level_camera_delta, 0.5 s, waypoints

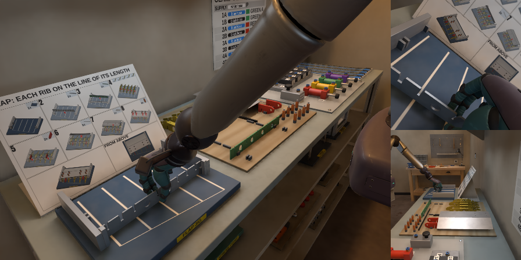R -114 400 464, -4 100 2, -75 -5 66, 17, tips 15 31 124, 24 63 125, 6 63 125, -10 40 66, -21 39 60. Base. Camera 444, -3 46 89, 100 7 0

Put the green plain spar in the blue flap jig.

R540450540501500500501t500499500i500500500m500500500r500500499l500500500 B500500500
